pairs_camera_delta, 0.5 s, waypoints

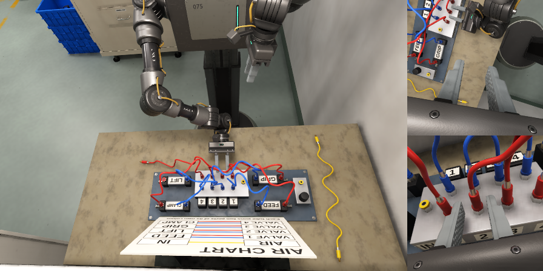R 80 147 1024, 2 100 -9, -99 3 10, 30. L 141 -188 728, -10 58 81, -6 -82 57, 30. Base. Camera 1048, -11 -49 -87

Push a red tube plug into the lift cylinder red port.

R: position x=-60 y=-51 z=+26 rotation rx=+5.9 ry=-13.3 rz=-4.3 grip=-8 | L: position x=+0 y=-1 z=+0 rotation rx=+0.0 ry=-0.4 rz=+0.2 | base forward=+0 left=+0 turn_left=+0.0
